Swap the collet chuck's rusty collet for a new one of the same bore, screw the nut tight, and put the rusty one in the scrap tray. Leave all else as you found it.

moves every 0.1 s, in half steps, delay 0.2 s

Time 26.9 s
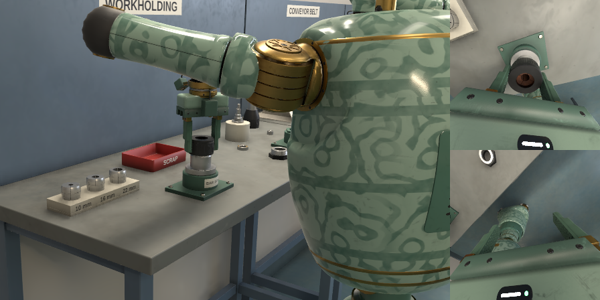C515 R589547607501600499586500551110e658511604 L488587554499600499578501562057e448516497

L503502502501390498500
L502502501501394498500
L502502501501410498500
L502502501500428500500
L504502500500440500500e512470507
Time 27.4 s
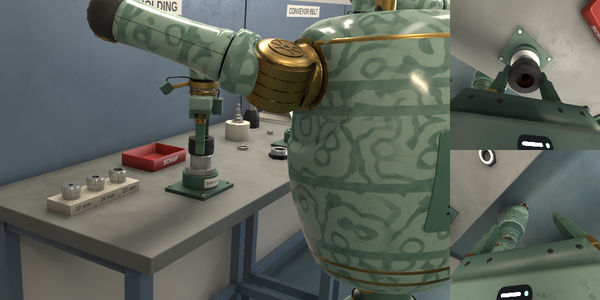C515 R589547607501600499586500551110e658511604 L488587554500600500494500600057e450509498

L504502500501450498500e527444513
L503502499500472500500
Le511476504
hold
hold
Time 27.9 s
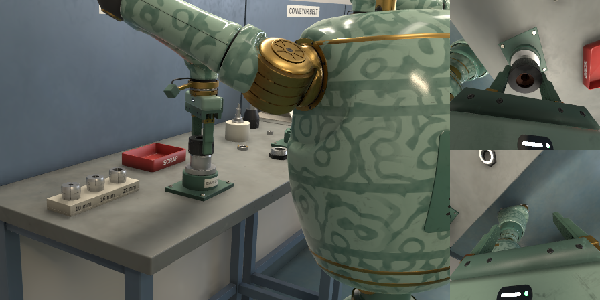C515 R589547607501600499586500551110e658511604 L488587554500600500460500592057e454500499

hold
L503500499500518500513
L503498499500538500500
L503498499500570500500
L500500500502596501500
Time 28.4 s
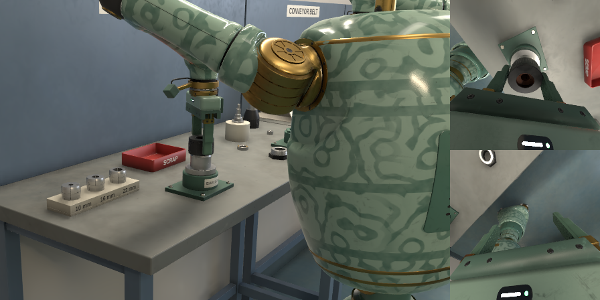C515 R589547607501600499586500551110e658511604 L489587555500600500472500596070e454501499

L498500499502608501500
L499500497500610500500
L501500498500612500500
L500500500500610500500
L500500500502608501500
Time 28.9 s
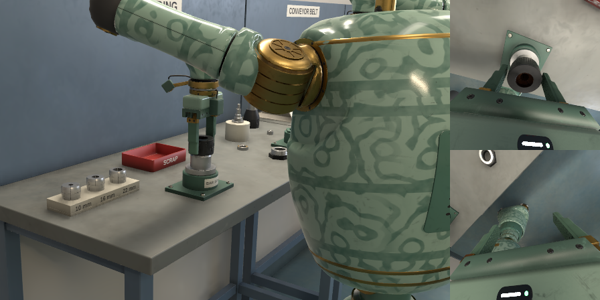C515 R589547607501600499586500551110e658511604 L489587554500600500562500578070e450509497

L501500498502610501500
L501500498500612500500
L500498500500610500500
L500498500502610501500
L501500498502610501500
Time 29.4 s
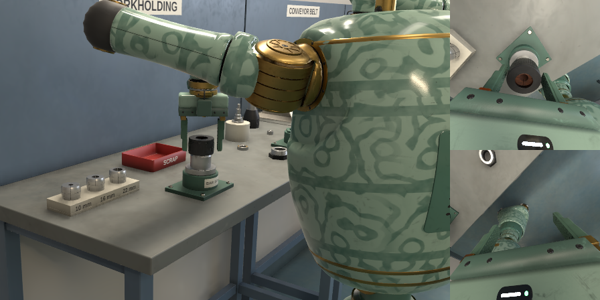C515 R589547607501600499586500551110e658511604 L489587555500600500599500489070e448517497

L501500498502610501500
L500500500500610500500
L500500500499610502500
L501500498502610501500
L501500498502610501500
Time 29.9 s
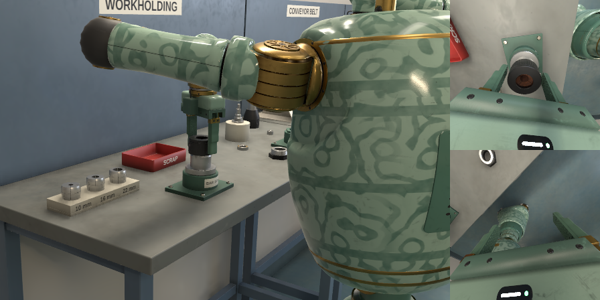C515 R589547607501600499586500551110e658511604 L489587555500600500544500410070e447524496

L499500497502610501500
L500500500502612501500
L500500500500610500500
L500500500500610500500
L501498498502610501500
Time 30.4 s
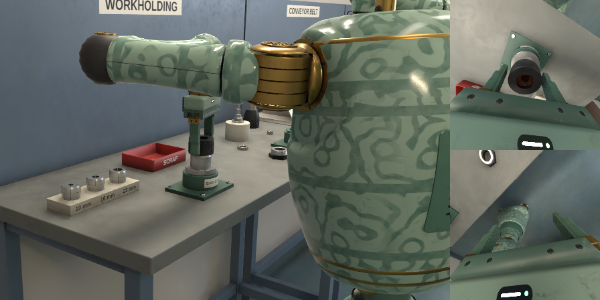C515 R589547607501600499586500551110e658511604 L489587555500600500446500416070e446531496

L501498498502610501500
L501500498500610500500
L500500500500610500500
L500500500502610501500
L500500500503610499500
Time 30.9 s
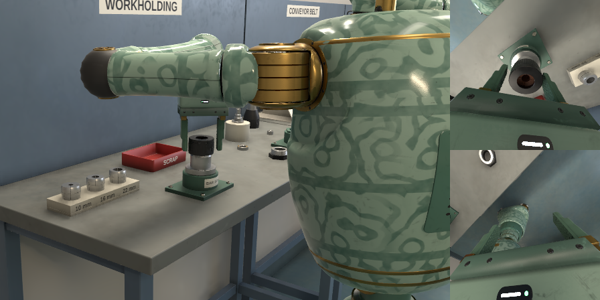C515 R589547607501600499586500551110e658511604 L489587554500600499400500500070e446537496

L501500498500610500500
L501500498500610500500
L500500500500610500500
L500500500502604501500
L501498498500596500500e510544503
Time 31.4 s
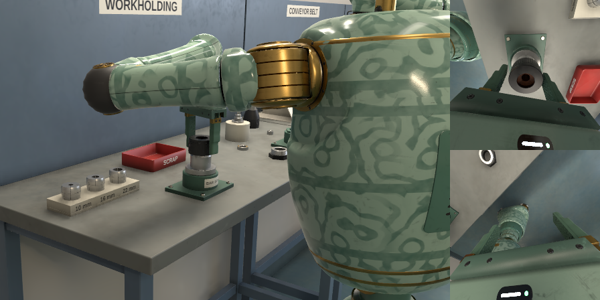C515 R589547607501600499586500551110e658511604 L489587555500600500448500585070e447545497

L501500498500568500500e517558507
L500502500500530500500
hold
hold
L501498498500496500460
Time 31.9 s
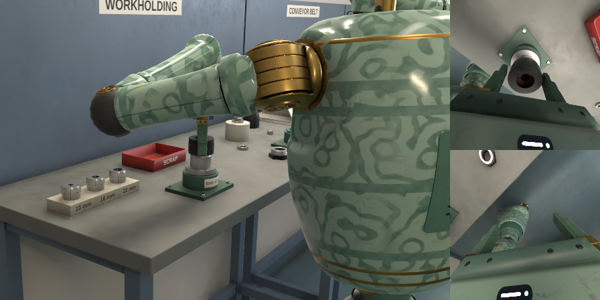C515 R589547607501600499586500551110e658511604 L489587555500600500495500600070e450554498

L501498498500484500460
L500498500500464500460
L501500498500432500490
L501500498500406500490
L499500497500396500490e493474496
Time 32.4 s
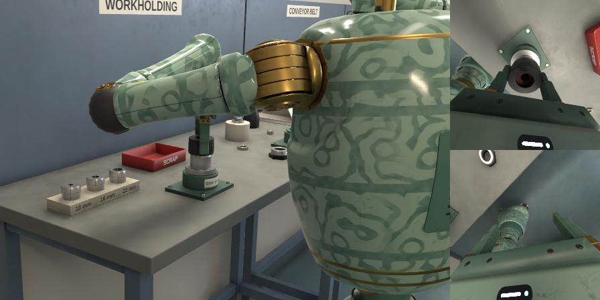C515 R589547607501600499586500551110e658511604 L489587555500600500468500595058e449551497

L501500498498392499500
L502500497498392499500
L502500497498392499500
L502500497498392499500
L502500497498392499500
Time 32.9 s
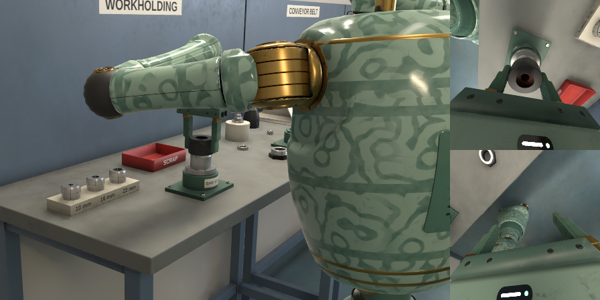C515 R589547607501600499586500551110e658511604 L488587555500600501403500526058e447543496

L503500495498392499500
L505500496497392496500
L505500496497392496500e498482499
L505500496499392497500
L506500497499394497500
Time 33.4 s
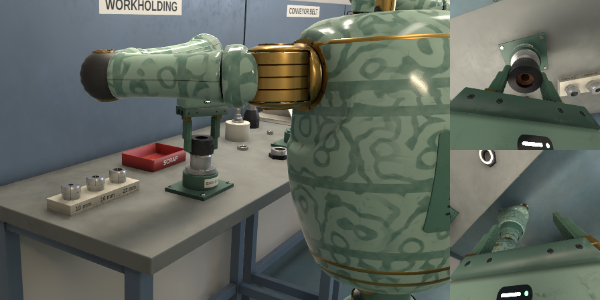C515 R589547607501600499586500551110e658511604 L488587555499600500426499433058e446536496

L506500497499394497500
L505500498499394497500
L505500498499392497500
L507500499499392497500
L507500499501392498500
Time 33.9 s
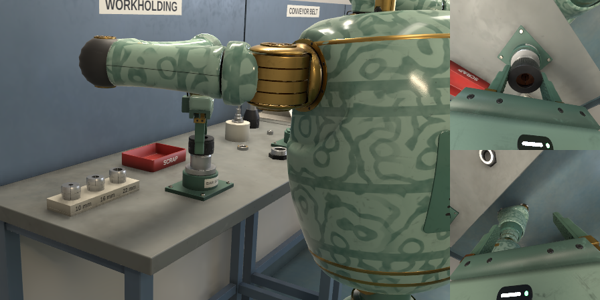C515 R588547607501600499586500551110e658511604 L488587554499600500515500401058e446529496

L507500499501392498500
L506500501501394498500
L506500501501392498500
L506500501501392498500
L505500503501392498500
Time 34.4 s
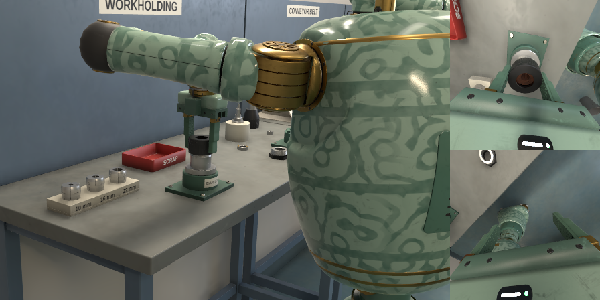C515 R588547607501600499586500551110e658511604 L488587554499600500591501458058e447523496

L505500503501392498500
L505500503501392498500
L503500502501392498500
L503500502501392498500
L503500502501392498500
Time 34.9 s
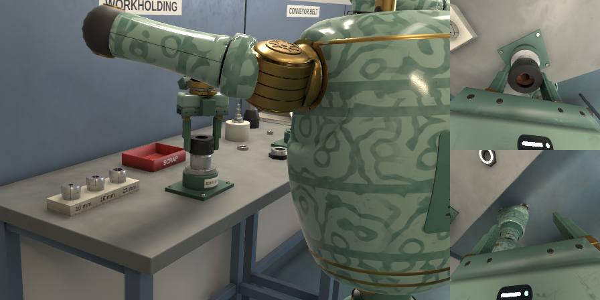C515 R589547607501600499586500551110e658511604 L488587554499600499585501553058e448516497

L502502501501392498500
L502502501501392498500
L502502501500392500500
L502500501500396500500
L503492499501420498500
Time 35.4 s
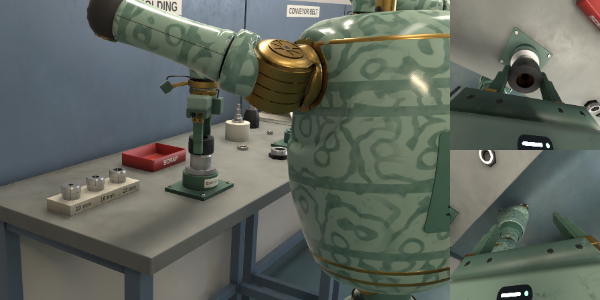C515 R589547607501600499586500551110e658511604 L488587554499600500502500600058e450509498

L503486499501448498500e521450503
L502486501500474500500e523446504
hold
hold
hold
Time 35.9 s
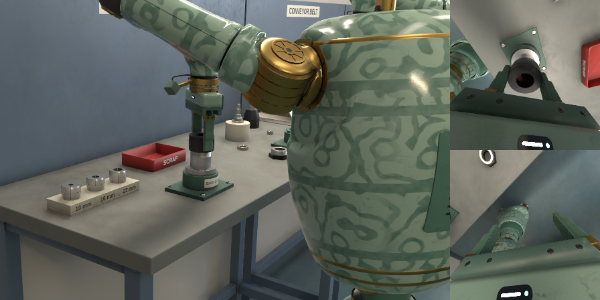C515 R589547607501600499586500551110e658511604 L488585554500600500460500592058e454499499

L501474498
L503452499
L507444504500504500500
L512450516500510500500
L522472535500522500500
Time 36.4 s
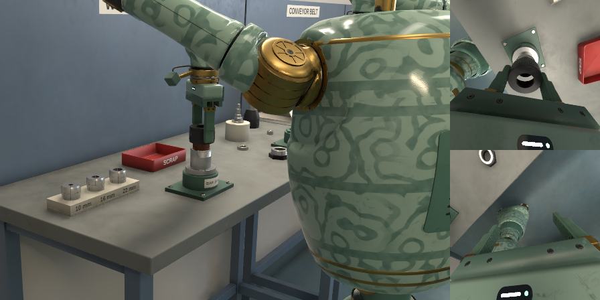C515 R589547607501600499586500551110e658511604 L489578555500600500461500592058e455496497

L532496553500530500500
L541512562500536500500
L543514563500538500500
L541516562503538499500
L539520561503538499500
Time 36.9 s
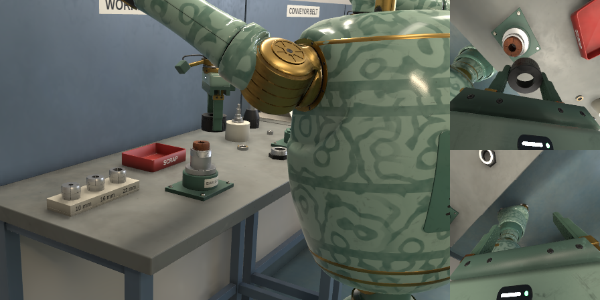C515 R589547607501600499586500551110e658511604 L497576568500600499487501599058e461497511

L535530556503538499500
L531542547502538501500
L522560535502538501500
L513578521503538499500
L506592510501536498500
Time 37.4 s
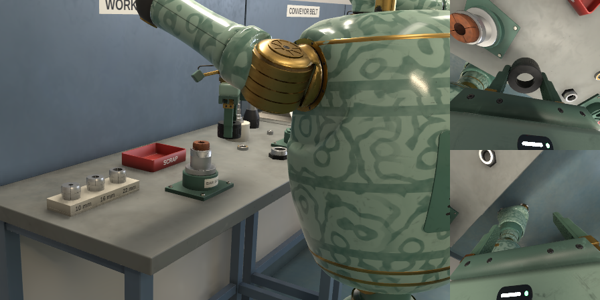C515 R589547607501600499586500551110e658511604 L506587582499600499522501598058e468507526

L501594503500532500500
L500574500502522501500
L501548498502512501500
L499528497
L499520497
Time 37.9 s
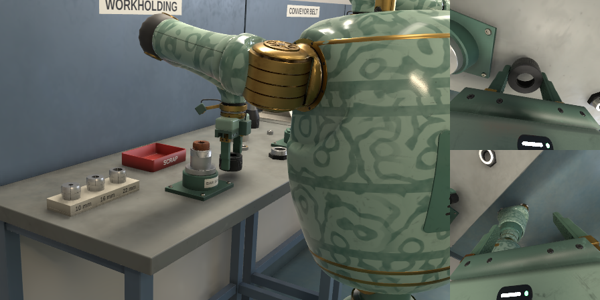C515 R589547607501600499586500551110e658511604 L507607583500600499545501589058e468522530

L498512499
hold
hold
hold
L501502498501502498513
hold
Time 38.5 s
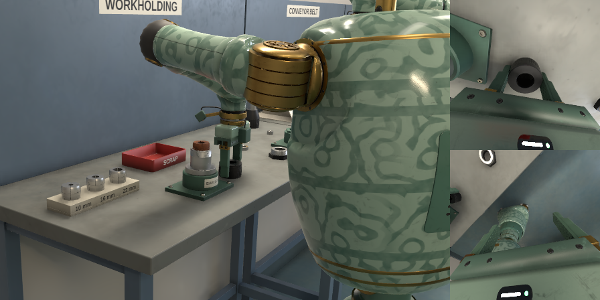C515 R589547607501600499586500551110e658511604 L506610583500600499545501589058e468524531

L501500498500500500500
hold
L500494500
L500472500
L500446500
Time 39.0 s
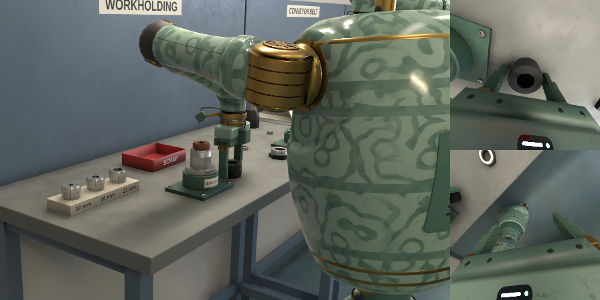C515 R589547607501600499586500551110e658511604 L507610583500600500545501589071e467524531

L501416498
L500396496
L493390484
L482400467
L466426442
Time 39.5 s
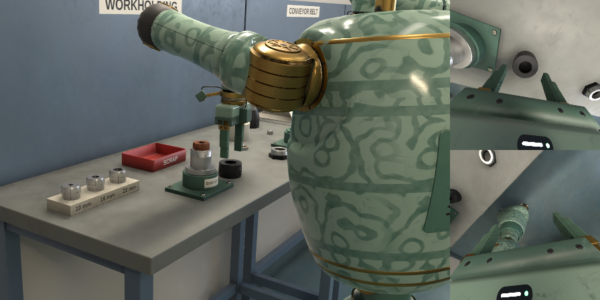C515 R589547607501600499586500551110e658511604 L506591583500600500545500589071e466510526

L453452421
L442470408
L441480405
L451494420
L464510441499500502484
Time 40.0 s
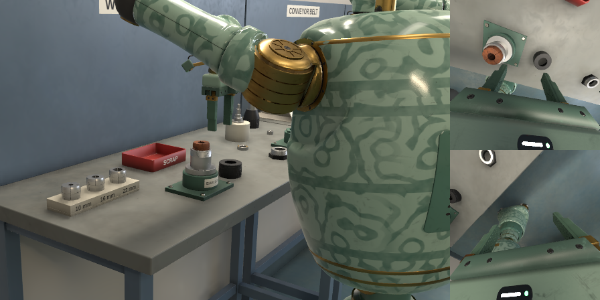C515 R589547607501600499586500551110e658511604 L495576565500600500545500589071e455503504

L479532468
L492546486
L497544496498498499500
L499530497
L501514498
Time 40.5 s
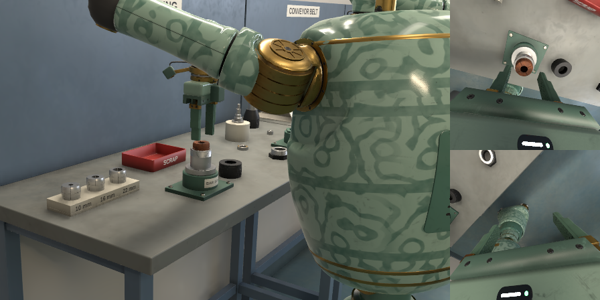C515 R589547607501600499586500551110e658511604 L489582555500600500545500589055e450508497

L501504498
hold
L500500500500500500460
L500500500500500500460
L500498500500500500462
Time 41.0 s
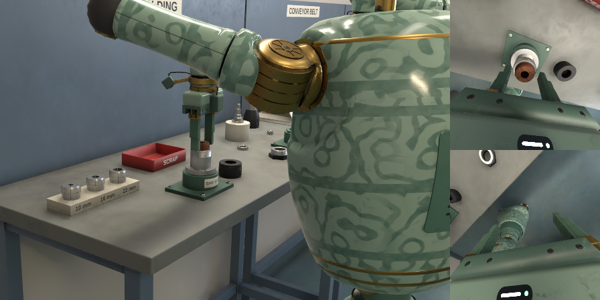C515 R589547607501600499586500551110e658511604 L489585554500600500544500590053e450509497

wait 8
L502496501
hold
hold
hold
L500474500
L500452500
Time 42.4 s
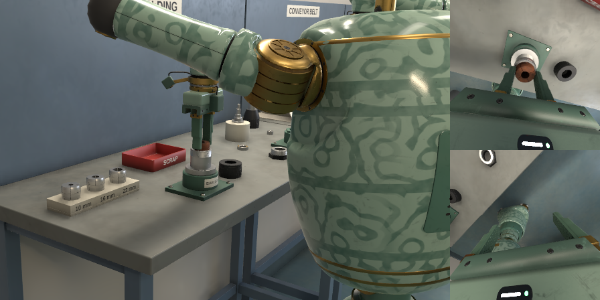C515 R589547607501600499586500551110e658511604 L488585554500600499545501590038e450509497

L499440502
L492440509
L478462531
L461490554
L444510574
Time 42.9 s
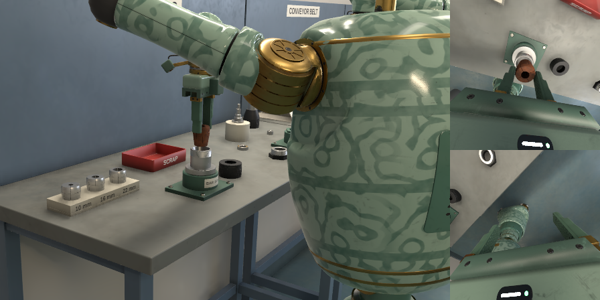C515 R589547607501600499586500551110e658511604 L487573556500600500544500590038e452503496

L436516586
L435518587
L434518589
L433520586
L433520586504500500500
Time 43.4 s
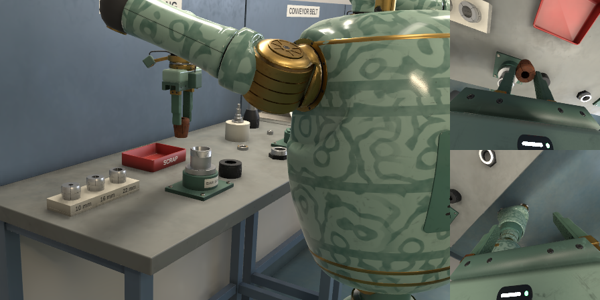C515 R589547607501600499586500551110e658511604 L470577579500600498544501590038e455509510

L438524582
L445528573
L464538548
L481540526
L493526508
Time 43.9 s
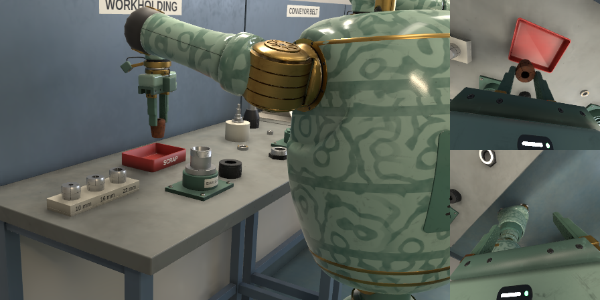C515 R589547607501600499586500551110e658511604 L456583597501600499544500590038e464521527

L497508501
hold
hold
hold
hold
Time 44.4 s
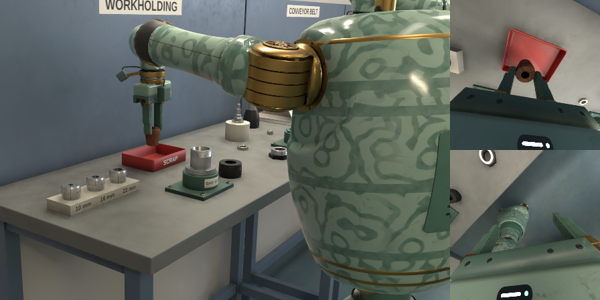C515 R589547607501600499586500551110e658511604 L454588600500600500544500590038e465524528

L501522498
L501544498
L500552500
L500542500
L501530498
L501520498
